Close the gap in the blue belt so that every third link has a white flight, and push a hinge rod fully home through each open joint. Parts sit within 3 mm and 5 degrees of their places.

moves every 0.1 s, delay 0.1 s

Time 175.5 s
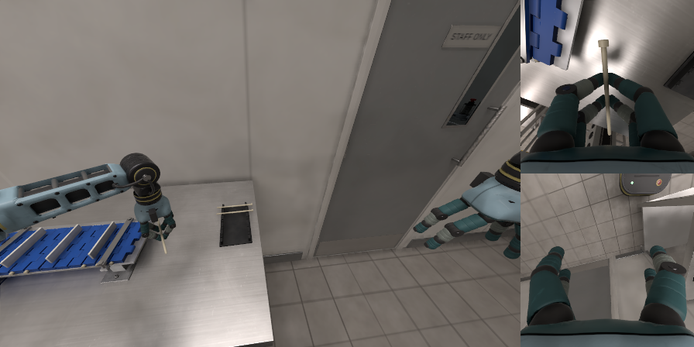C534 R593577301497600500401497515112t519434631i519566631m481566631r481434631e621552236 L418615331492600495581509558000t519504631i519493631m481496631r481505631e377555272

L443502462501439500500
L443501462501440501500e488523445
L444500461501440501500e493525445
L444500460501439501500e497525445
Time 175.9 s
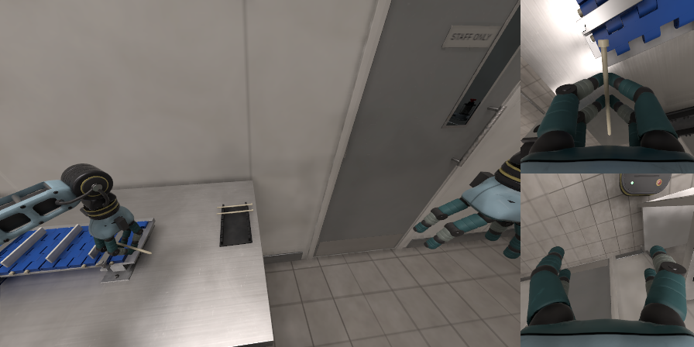C534 R593577301497600500401497515112t519434631i519566631m481566631r481434631e621551236 L399615319499600493525507597000t519504631i519493631m481496631r481505631e370562252

L444501460501439501500e502523448
L444502460501439501500e505518451
L446502462501440501500e507510456
L450504464501440501500e507503460
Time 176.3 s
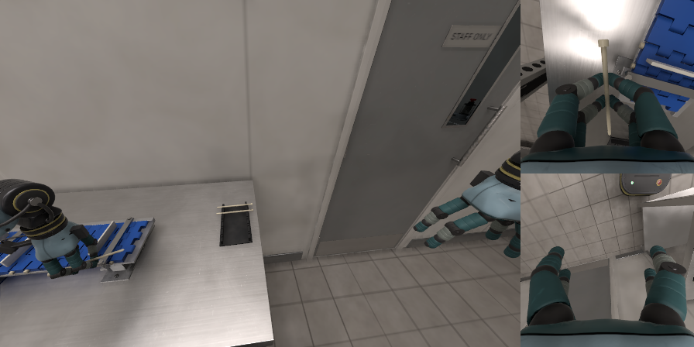C534 R593576301497600500401497515112t519434631i519566631m481566631r481434631e621551236 L381616307503600496457505590000t519504631i519493631m481496631r481505631e370571234

L453506466501443502500e507497464
L454511467501448502500e508498469
L456519469501455502500e509501473
L459531470500460502500e509505477
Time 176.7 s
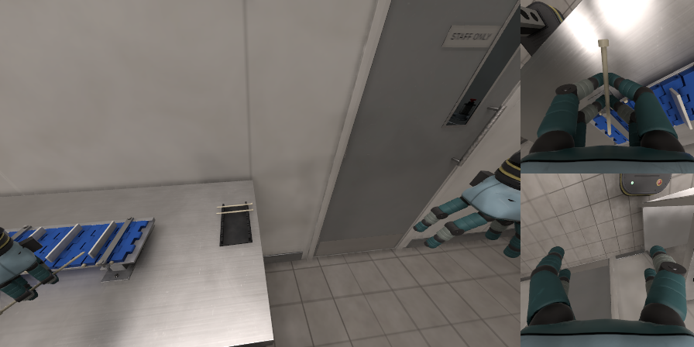C534 R593576301497600500401497515112t519434631i519566631m481566631r481434631e621551237 L364617296504600500410503544000t519504631i519493631m481496631r481505631e373571221

L464537474500464502500e507506484
L468536480500469502500e504506491
L472528490500477502500e501504500
L474520499500486501500
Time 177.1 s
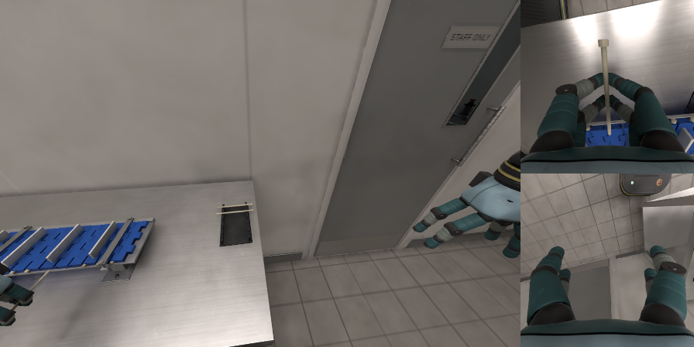C534 R594576301497600500401497515112t519434631i519566631m481566631r481434631e621551237 L351629288502600501400502501000t519504631i519493631m481496631r481505631e375573215

L475513507500494501500
L477509510
L482506510
hold
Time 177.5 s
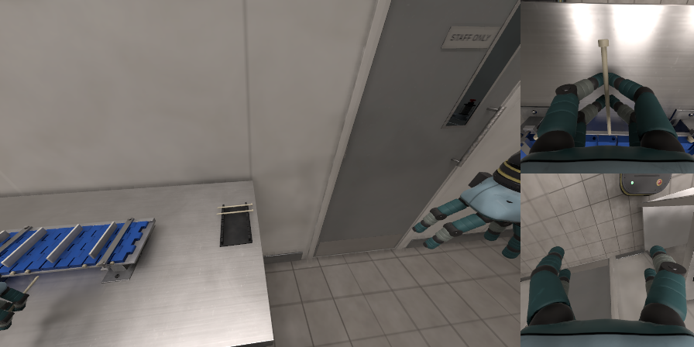C534 R593577301497600500401497515112t519434631i519566631m481566631r481434631e622552237 L343635289502600501401502489000t519504631i519493631m481496631r481505631e374573219

hold
hold
hold
L500499499
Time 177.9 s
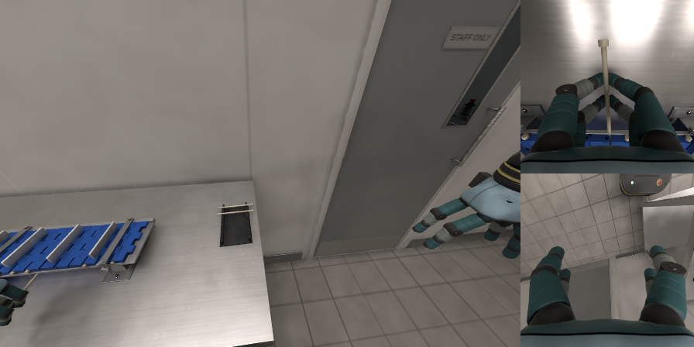C534 R593577301497600500401497515112t519434631i519566631m481566631r481434631e622552236 L340636290501600501401501489000t519504631i519493631m481496631r481505631e373573221

hold
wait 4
L501499498
L502499498
hold
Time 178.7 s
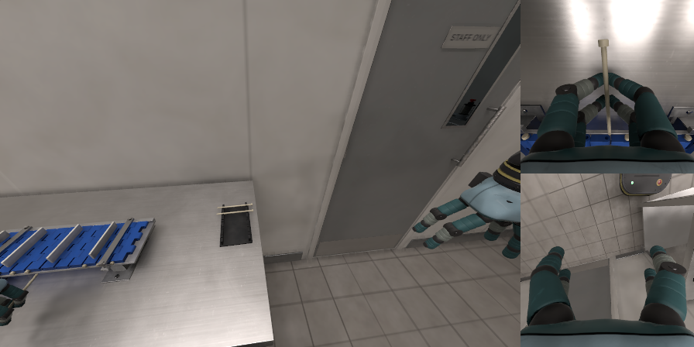C534 R593577301497600500401497515112t519434631i519566631m481566631r481434631e622552237 L340636290501600501401501489000t519504631i519493631m481496631r481505631e373573222

hold
L501500499
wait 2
L499499501500504500500
L499499502500507500500
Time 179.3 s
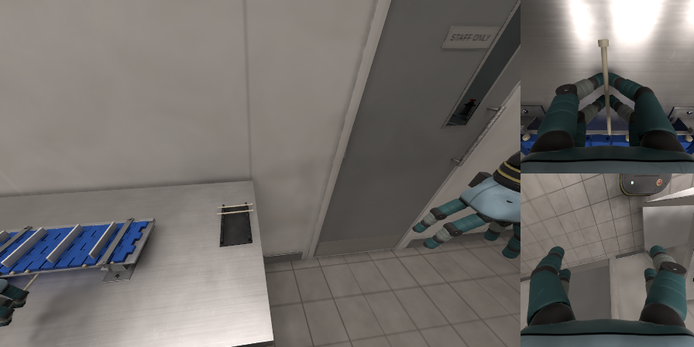C534 R593577301497600500401497515112t519434631i519566631m481566631r481434631e622552237 L340636290501600501401501489000t519504631i519493631m481496631r481505631e373573221

L498499503
L499499503
L499499504
L500499504
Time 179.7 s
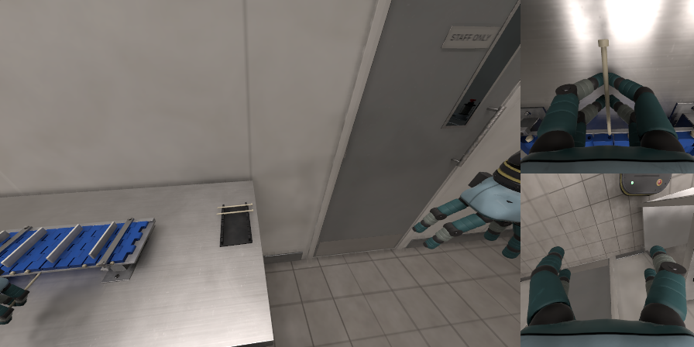C534 R593577301497600500401497515112t519434631i519566631m481566631r481434631e622552237 L340636291501600501400501495000t519504631i519493631m481496631r481505631e372572223

L500499504
L500499503
L499499503e499503504
L499499504
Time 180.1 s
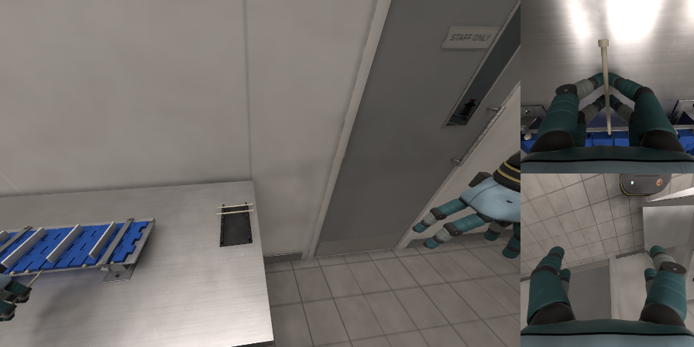C534 R593577301497600500401497515112t519434631i519566631m481566631r481434631e622552237 L339636293501600501400501495000t519504631i519493631m481496631r481505631e372572224

L499499505
L500499506
hold
hold
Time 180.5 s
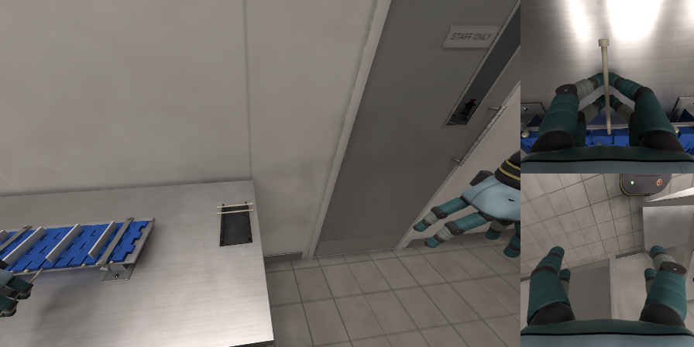C534 R594576301497600500401497515112t519434631i519566631m481566631r481434631e621551237 L339635295501600501400501495000t519504631i519493631m481496631r481505631e372572226

hold
hold
L500499503
L500499507
